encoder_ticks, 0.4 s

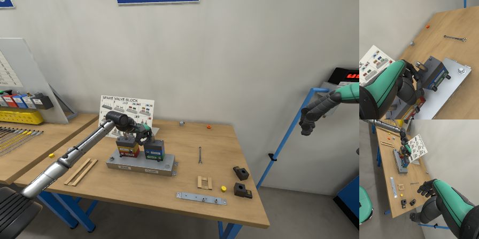R joints 96 113 -50 132 122 -84 -2, 270 -330 445, -1 0 -100, 87 50 -1, 62, tips 15 8 124, 21 85 125, 4 85 125, -13 85 122, -28 88 109. L joints 58 26 -47 75 53 -66 -2, 621 105 161, -1 0 -100, -83 56 1, 0, tips 17 -37 105, 18 -58 108, 7 -44 64, -10 -41 57, -21 -41 52. Torso joints 321. Base. Camera 115 -10 601, 85 -10 -52, -11 -99 1
3137,3330,1479,3546,3441,1088,2023,62,15,8,124,21,85,125,4,85,125,-13,85,122,-28,88,109,2705,2343,1508,2901,2656,1294,2028,0,17,-37,105,18,-58,108,7,-44,64,-10,-41,57,-21,-41,52,321,0,0,2048

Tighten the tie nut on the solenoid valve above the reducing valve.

3137,3331,1480,3546,3442,1086,2023,62,15,8,124,21,85,125,4,85,125,-13,86,122,-28,88,109,2684,2334,1533,2923,2602,1278,2085,0,18,-35,106,19,-59,108,7,-44,64,-10,-41,58,-21,-40,52,321,0,0,2048
